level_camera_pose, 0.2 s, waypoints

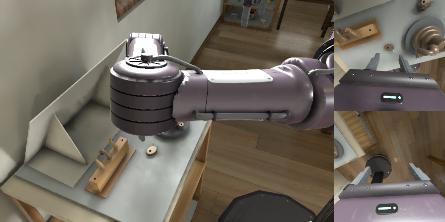R 304 444 933, 0 100 0, 67 0 75, 110. L -57 620 549, 0 100 0, 72 0 69, 55. Base. Camera 731, -1 70 72, 100 1 0
R576611483500600500567500575110 L486655387500600500572500569055 B500500500

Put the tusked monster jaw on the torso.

L486663387500600500571500571055
